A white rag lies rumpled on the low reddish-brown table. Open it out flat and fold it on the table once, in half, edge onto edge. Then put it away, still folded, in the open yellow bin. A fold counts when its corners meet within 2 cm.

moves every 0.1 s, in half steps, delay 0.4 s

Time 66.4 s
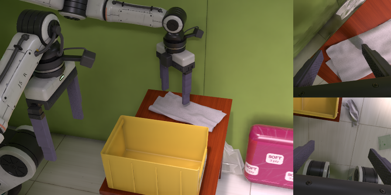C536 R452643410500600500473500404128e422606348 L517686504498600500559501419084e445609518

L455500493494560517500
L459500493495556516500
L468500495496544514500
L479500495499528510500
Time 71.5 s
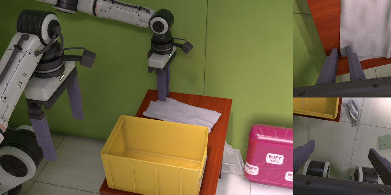C536 R452643410500600500473500404128e422606348 L508690507499600498462498407021e438608528

hold
hold
hold
hold
L500502500500500500494
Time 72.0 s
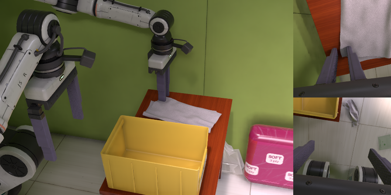C536 R452643410500600500473500404128e422606348 L508691507499600498462498407016e438608528

L500502500500500500494
L500502500500500500495
hold
hold
hold
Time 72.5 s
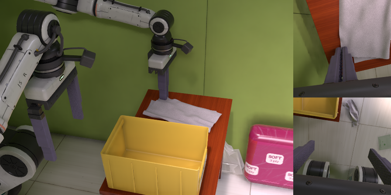C536 R452643410500600500473500404128e422606348 L508691507499600498462498407003e438608528

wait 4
L498500501
L498496501
L500494500
hold
hold
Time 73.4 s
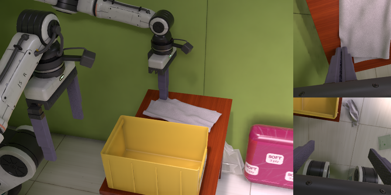C536 R452643410500600500473500404128e422606348 L508691507499600498462498407002e438608528

hold
L501490497
L501480493501500502500
L502466487501498506500
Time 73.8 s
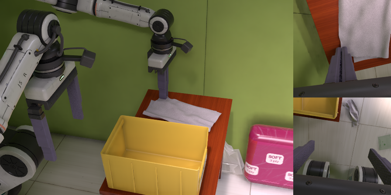C536 R452643410500600500473500404128e422606348 L508690507499600498462498407002e438608529

L500454479502498508500
L501446472502500508500
L500446463501500511500
L498450455501496513500
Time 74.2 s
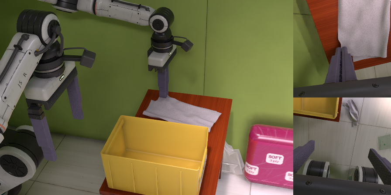C536 R452643410500600500473500404128e422606348 L508688506499600498462498407002e438607529

L499454448501494513500
L498462442500494512500
L494470439500492512500
L490482440500492509500
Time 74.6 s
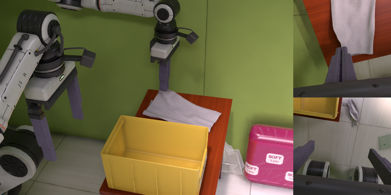C536 R452643410500600500473500404128e422606348 L508676500492600499463497407002e443605526

L488494445501492506500
L486508458500494504500
L485516469500496500500
L489518481
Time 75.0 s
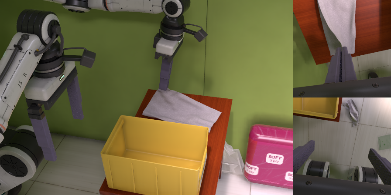C536 R452643410500600500473500404128e422606348 L508668488483599499469494405002e449604517

L494514489
L495508496
hold
hold
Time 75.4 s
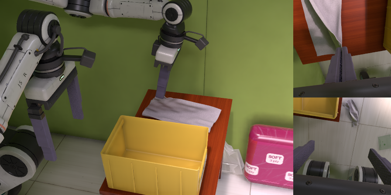C536 R452643410500600500473500404128e422606348 L505668479480598499473493404002e451606512

hold
hold
hold
L501496506499500498500
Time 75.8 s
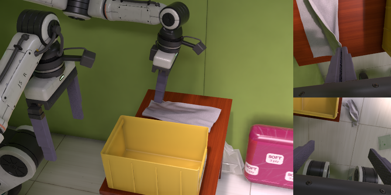C536 R452643410500600500473500404128e422606348 L504671477481598499473494404002e450607512

L501490515500500496500
L500482525501502493500
L498476530501504493500
L495476532500504491500e481486545
L488482527500502488500
L481496515500502488500
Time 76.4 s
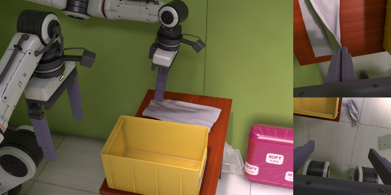C536 R452643410500600500473500404128e422606348 L504669478483598499473494404002e449607514

L477510504500502491500
L477520496500500491500
L478522494500500491500
L484518495501500493500
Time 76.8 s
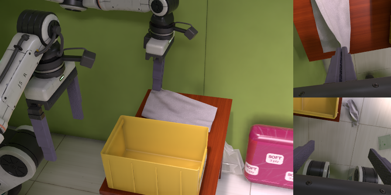C536 R452643410500600500473500404128e422606348 L503665485491600499470497405002e445604524

L491512496
L496506497
hold
hold
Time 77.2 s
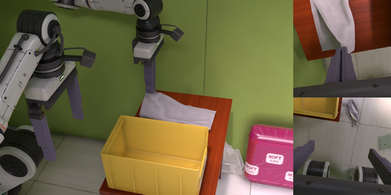C536 R452643410500600500473500404128e422606348 L498668485497600500469499405002e439606530

L502502508502500499500
L506506515
L508514527504502498500
L510520535505502497500
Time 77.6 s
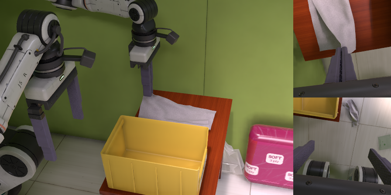C536 R452643410500600500473500404128e422606348 L496670484500600500469500405002e437606531

L514526538505502497500
L513530536506502499500
L509534534506500499500
L506538528505500497500
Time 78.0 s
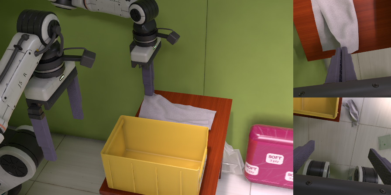C536 R452643410500600500473500404128e422606348 L497671488500600501468502405001e437606531

L505536522
L504532516504500498500
L503524510
L501518506
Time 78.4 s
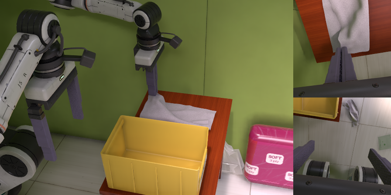C536 R452643410500600500473500404128e422606348 L500678496501600506468506406001e436606532

L500508504
hold
hold
hold
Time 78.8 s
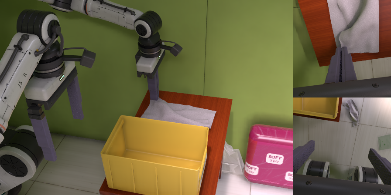C536 R452643410500600500473500404128e422606348 L501685499503600508468508406001e435608532

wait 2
L498506501
L498512501498500501500
L496516500496500502500
L497514499494500501514
L498508501496500500509
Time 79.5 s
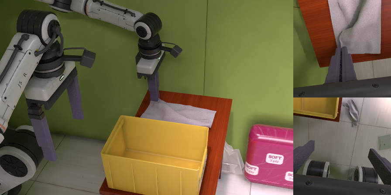C536 R452643410500600500473500404128e422606348 L501686500503600508468508406001e435608532

hold
L500500500
hold
hold
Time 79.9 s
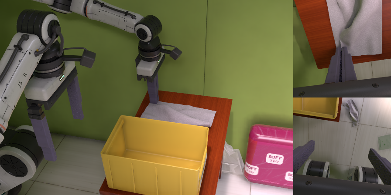C536 R452643410500600500473500404128e422606348 L500689500502600505467505406001e434609532

L500498500500500500505
L500486500
L501472497500500500523
L499470489497500495500
L497476479493500488540
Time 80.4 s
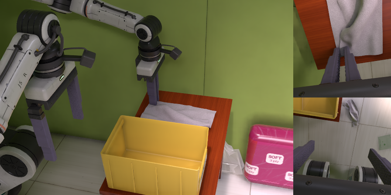C536 R452643410500600500473500404128e422606348 L500689500502600505468505406011e434609532

L495490466488500479521
L497500456486500474507
L494504460486500478500
L497502470489502483500
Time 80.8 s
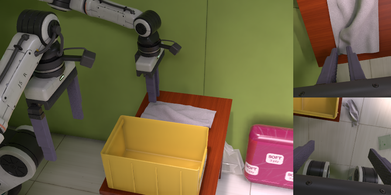C536 R452643410500600500473500404128e422606348 L500685499504600504468505406031e433608534

L499502482492502490500
L499502494498500496500
hold
L500500500
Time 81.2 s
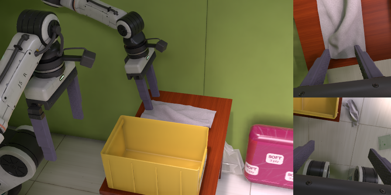C536 R452643410500600500473500404128e422606348 L499684492519598496468502405058e426607540

hold
L500508500499500503500
L500518500501500506500
L500526500505500509500
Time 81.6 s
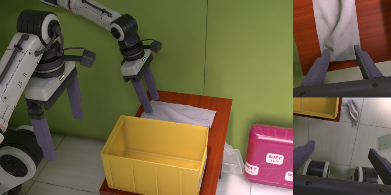C536 R452643410500600500473500404128e422606348 L499684489525597492468500405058e425606541

L499530498505500509500
L502522499
L500514500
L508508498
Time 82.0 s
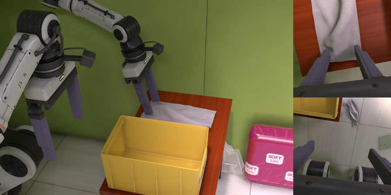C536 R452643410500600500473500404128e422606348 L499686489521597493468500405058e425608539

L518508495499500498500
L535508490497500495500
L551508485497498490500
L560508481496498489500
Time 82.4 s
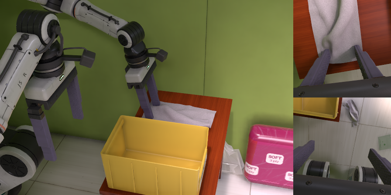C536 R452643410500600500473500404128e422606348 L500690488519598494468500405058e427610536

L566508480496498489500
L568508479496498489500
L568508479498498488500e530508463
L568508479498498488500
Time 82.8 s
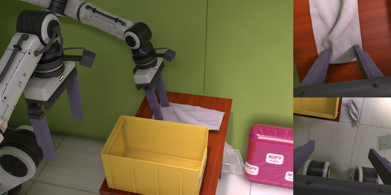C536 R452643410500600500473500404128e422606348 L508690486523597492469500405058e430612533

L568508479496498489500
L568508479496498489500
L568508479497498486500
L568508479497498486500
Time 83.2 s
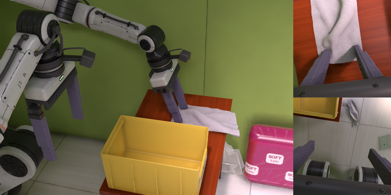C536 R452643410500600500473500404128e422606348 L521690482530595491470500405058e436614525

L567508481496498489500
L566508482497498490500
L560508481499498489500
L544508485499498489500
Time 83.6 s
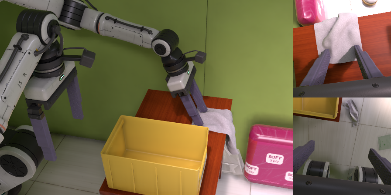C536 R452643410500600500473500404128e422606348 L536689477538592488471500404058e443615515

L529508491
L515508499
hold
hold
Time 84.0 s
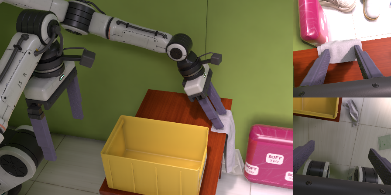C536 R452643410500600500473500404128e422606348 L552689472546588487472500404058e450614503

hold
L498508501500500500500
hold
hold
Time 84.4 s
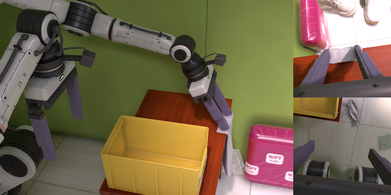C536 R452643410500600500473500404128e422606348 L555689472548587486473500404058e452613499

hold
hold
hold
hold
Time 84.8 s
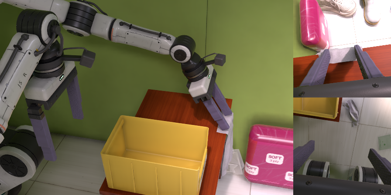C536 R452643410500600500473500404128e422606348 L555689472548587486472500404058e452613499

hold
hold
hold
hold
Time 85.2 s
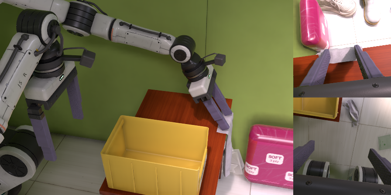C536 R452643410500600500473500404128e422606348 L555689472548587486473500404058e452613499

hold
hold
hold
hold
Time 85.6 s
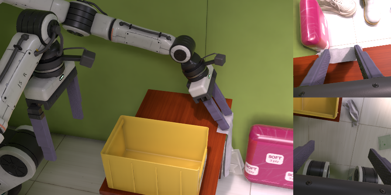C536 R452643410500600500473500404128e422606348 L555689472548587486473500404058e452613499

hold
hold
hold
hold
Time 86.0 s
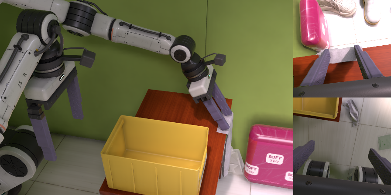C536 R452643410500600500473500404128e422606348 L555689472548587486473500404058e452613499

hold
hold
hold
hold
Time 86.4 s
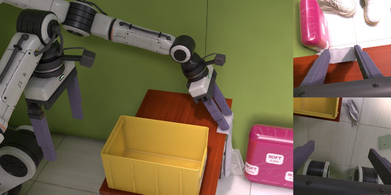C536 R452643410500600500473500404128e422606348 L555689472548587486473500404058e452613499

hold
hold
L491508505501500502500
L480508509502500504500
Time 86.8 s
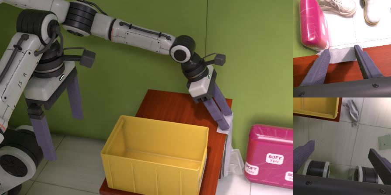C536 R452643410500600500473500404128e422606348 L555689472548587486473500404058e452613499

L462510514502500508500
L448510517502500512500
L441510521503500514500
L437510523503500514500
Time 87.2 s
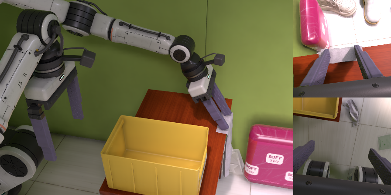C536 R452643410500600500473500404128e422606348 L554689472548587486472500404058e451613500

L436510524504500516500
L436510524504500516500e481496540
L436510521504500516500
L436510524504500516500
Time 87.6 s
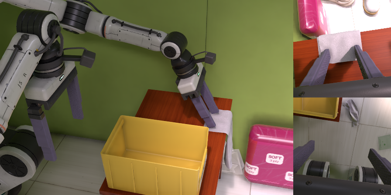C536 R452643410500600500473500404128e422606348 L544689475542590488472500404058e447615508

L435510522503500514500
L436510521503500514500
L436510521504500516500
L436510524504500516500
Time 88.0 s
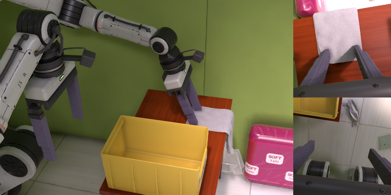C536 R452643410500600500473500404128e422606348 L531689480533594491472500404058e442615517

L437510523504500516500
L443510520505500513500
L455510513503500510500
L467510511502500508500
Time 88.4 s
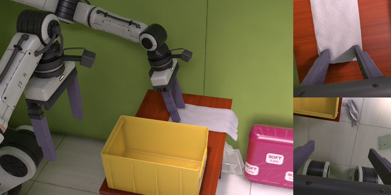C536 R452643410500600500473500404128e422606348 L519690483525596493473500404058e437614524

L482510508
hold
hold
L494498501
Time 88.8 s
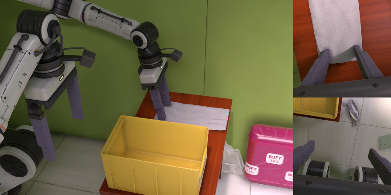C536 R452643410500600500473500404128e422606348 L508690487517598495473500404058e433613529

L494484501502504504500
L496470502501516502500
L499466503503530501494
L497476504505546502500
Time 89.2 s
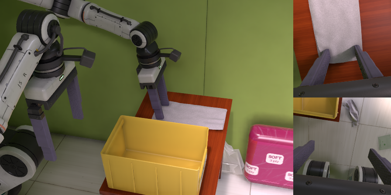C536 R452643410500600500473500404128e422606348 L507690488516599496472500404058e433612530

L496488502506560503500
L495496503507568505500
L495498503509572504496
L493498504508572502500
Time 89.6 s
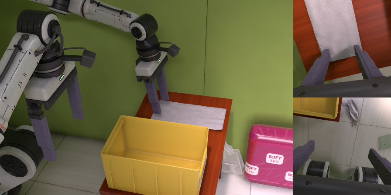C536 R452643410500600500473500404128e422606348 L506684488514599495457502410058e433610532

L495498503506570503500
L495500503506570503500
L495500503508572502496
L493500504508570502500
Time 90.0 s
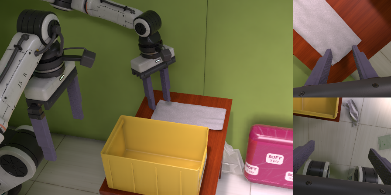C536 R452643410500600500473500404128e422606348 L505683489508600495417504444048e435607532

L496498502506562503500
L496498502504546503500
L498500501503530501500
L498500501503516501500
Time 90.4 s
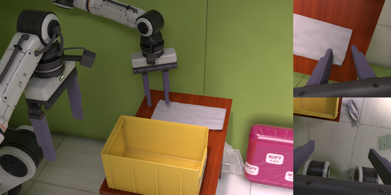C536 R452643410500600500473500404128e422606348 L503683490504600497401504489044e437605531

hold
hold
hold
L500514500
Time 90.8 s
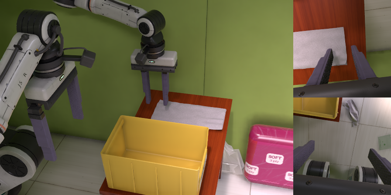C536 R452643410500600500473500404128e422606348 L503683490502600499404502527044e439604531

L498526501
L496534502
L498534501
L500526500
L500514500
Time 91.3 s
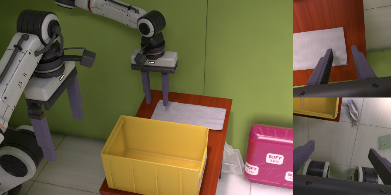C536 R452643410500600500473500404128e422606348 L503684490502600500404502527044e439605530

hold
L498504501
hold
L498504501500500500486
